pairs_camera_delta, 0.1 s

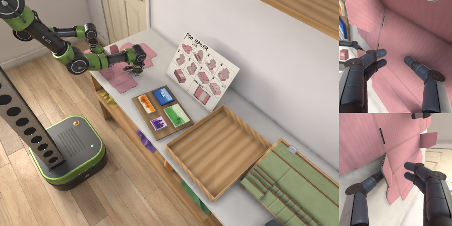R -241 -299 1513, -39 -16 91, -28 -92 -28, 36, tips 0 -27 145, 12 26 146, -12 25 147. L -400 -318 1541, 53 74 41, -66 6 75, 35, tips 0 26 145, 12 -26 146, -12 -25 147. Base. Camera 1089, 4 -60 -80

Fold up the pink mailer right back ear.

R: position x=-20 y=-34 z=+0 rotation rx=+0.1 ry=-0.2 rz=+0.1 grip=-1 thumb thumb_x=+0 thumb_y=+0 thumb_z=+0 index index_x=+0 index_y=+0 index_z=+0 middle middle_x=+0 middle_y=+0 middle_z=+0 | L: position x=-2 y=+6 z=+9 rotation rx=-0.1 ry=-0.1 rz=+0.0 grip=+30 thumb thumb_x=+0 thumb_y=+29 thumb_z=+2 index index_x=+0 index_y=+0 index_z=+0 middle middle_x=+0 middle_y=-1 middle_z=+0 | base forward=+0 left=+0 turn_left=+0.0
